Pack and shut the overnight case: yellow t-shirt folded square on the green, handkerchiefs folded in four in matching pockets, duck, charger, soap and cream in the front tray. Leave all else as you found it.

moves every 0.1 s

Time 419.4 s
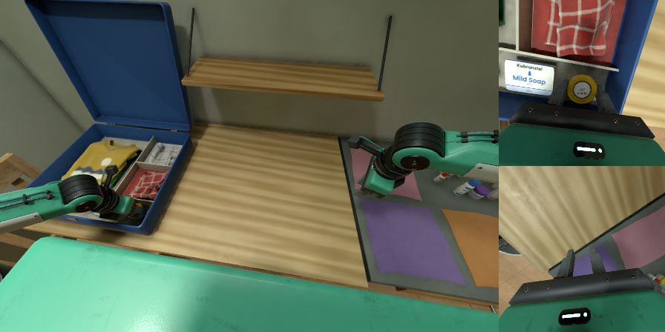C551 R580611322503598517551484584029e655538263 L401645320504597524599500485054e339553247 E509552

L500509499500500500497
L499508499500500500497
L500507499500500500497
L501505498500500500497e500498508
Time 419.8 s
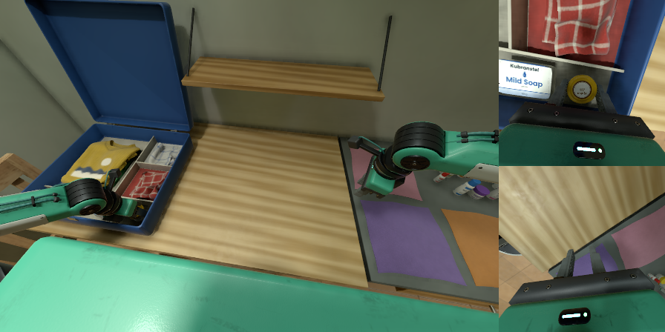C551 R580611322503598517551484584029e655538263 L401649320504597524599499485054e339553250 E509552

L501502498500500500497e500497505
Le500498503
hold
hold
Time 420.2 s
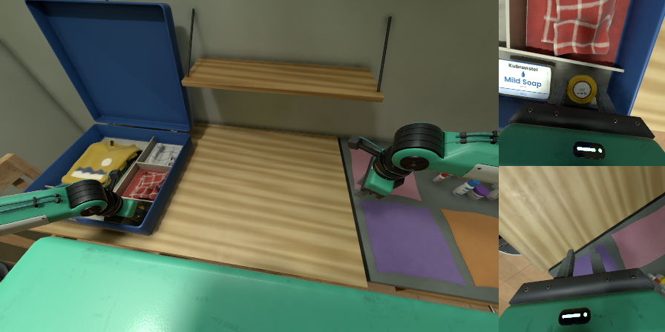C551 R580612323503598517551484584029e655538263 L401650320504597524599499485054e339552251 E509552

L500500499500500500490
L500500499500500500490
hold
hold
L500500499500500500514
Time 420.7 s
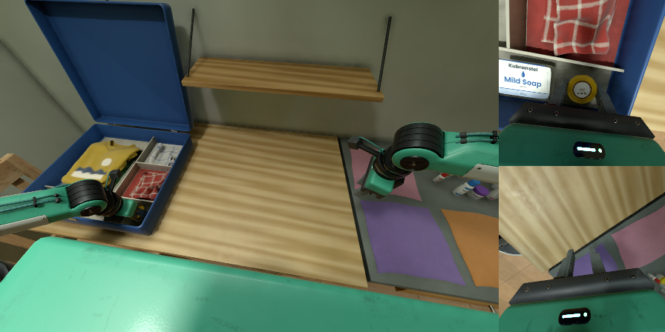C551 R580611323503598517551484584029e655538263 L401650320504597524599499485054e339552251 E509552

L500500499500500500512
L500498499
L499490497
L499481496
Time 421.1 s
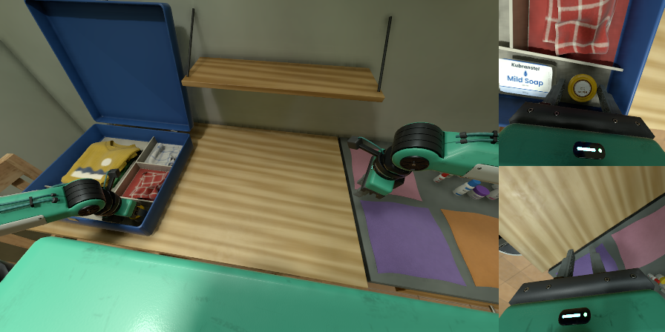C551 R580611322503598517551484585029e655538263 L401647319504597524599499485065e339552250 E509552

L500475496
L500472498
L500470501
L498470504
